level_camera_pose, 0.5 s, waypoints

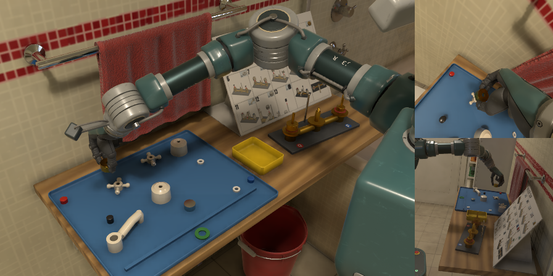R -229 588 739, -1 100 0, -62 -1 79, 28, tips 14 25 125, 23 67 125, 6 68 125, -11 43 56, -22 42 51. Base. Camera 698, 0 57 82, 100 -1 0
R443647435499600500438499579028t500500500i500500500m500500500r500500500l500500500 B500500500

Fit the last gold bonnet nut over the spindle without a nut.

R493639448500600500462500592013t501511498i499494498m500495498
